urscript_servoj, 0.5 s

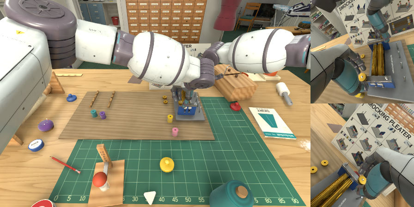R joints 123 38 -120 79 87 -36 28, 908 -209 115, 0 0 -100, 95 32 0, 34, tips 22 31 153, 34 85 154, 9 86 155. L joints 122 7 -113 93 65 -83 117, 741 -132 116, 0 -1 -100, -89 -45 0, 34, tips 21 -31 153, 34 -86 154, 9 -86 154. Torso joints 490. Base. Head 0 41. Camera 194 0 583, 75 0 -66, 0 -100 0
servoj([2.1516, 0.6670, -2.0904, 1.3762, 1.5132, -0.6245, 0.4907]) # right
rq_move(181) # right
set_thumb([0.022, 0.031, 0.153]) # right
set_index([0.034, 0.085, 0.154]) # right
set_middle([0.009, 0.086, 0.155]) # right
servoj([2.1351, 0.1279, -1.9654, 1.6152, 1.1352, -1.4448, 2.0423]) # left
rq_move(182) # left
set_thumb([0.021, -0.031, 0.153]) # left
set_index([0.034, -0.086, 0.154]) # left
set_middle([0.009, -0.086, 0.154]) # left
set_torso([0.490])
set_base([0.000, 0.000, 0.0000])
set_head([-0.0001, 0.7223])

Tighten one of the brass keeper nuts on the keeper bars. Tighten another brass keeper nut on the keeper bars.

rq_move(200) # right
set_thumb([0.022, 0.035, 0.153]) # right
set_index([0.034, 0.081, 0.154]) # right
set_middle([0.009, 0.080, 0.154]) # right
servoj([2.1355, 0.1263, -1.9665, 1.6148, 1.1363, -1.4452, 2.0385]) # left
rq_move(202) # left
set_thumb([0.021, -0.036, 0.153]) # left
set_index([0.034, -0.081, 0.154]) # left
set_middle([0.009, -0.082, 0.154]) # left
set_base([0.000, 0.000, -0.0004])
set_head([-0.0001, 0.7244])
